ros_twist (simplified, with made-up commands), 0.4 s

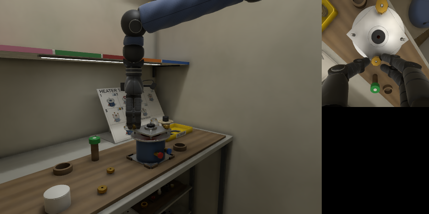R 923 -155 159, 0 0 -100, -73 68 0, 27, tips 0 -25 177, 15 24 178, -15 24 178. Base. Camera 369 310 344, 66 -73 -17, -74 -67 1

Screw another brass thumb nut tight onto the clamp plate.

twist: {linear: {x: 0.000, y: 0.006, z: 0.000}, angular: {x: -0.01, y: -0.01, z: 1.94}}
gripper: {position: 0.027}
thumb: {thumb_x: 0.000, thumb_y: 0.000, thumb_z: 0.000}
index: {index_x: 0.000, index_y: 0.000, index_z: 0.000}
middle: {middle_x: 0.000, middle_y: 0.000, middle_z: 0.000}
cmd_vel: {linear: {x: 0.000, y: 0.000}, angular: {z: 0.000}}
